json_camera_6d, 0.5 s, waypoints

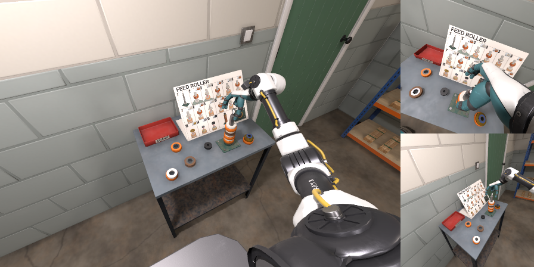R 136 -98 800, -34 75 56, -42 -66 63, 74, tips 14 2 125, 24 91 125, 6 92 125, -10 40 66, -22 39 60. Base. Head -26 46. Camera 753, 0 -68 -73
{"arm": {"position": [0.136, -0.098, 0.800], "rotation": [-0.840, 0.022, -0.543, -0.421, -0.657, 0.625], "gripper": 0.074, "thumb": [0.014, 0.002, 0.125], "index": [0.024, 0.091, 0.125], "middle": [0.006, 0.092, 0.125], "ring": [-0.010, 0.040, 0.066], "little": [-0.022, 0.039, 0.060]}, "base": [0.000, 0.000, 0.000], "head": [-0.462, 0.811]}

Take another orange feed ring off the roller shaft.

{"arm": {"position": [0.156, -0.046, 0.869], "rotation": [-0.871, -0.096, -0.482, -0.287, -0.697, 0.657], "gripper": 0.075, "thumb": [0.014, 0.002, 0.125], "index": [0.024, 0.091, 0.125], "middle": [0.006, 0.092, 0.125], "ring": [-0.010, 0.040, 0.066], "little": [-0.022, 0.039, 0.060]}, "base": [0.000, 0.000, 0.000], "head": [-0.462, 0.811]}
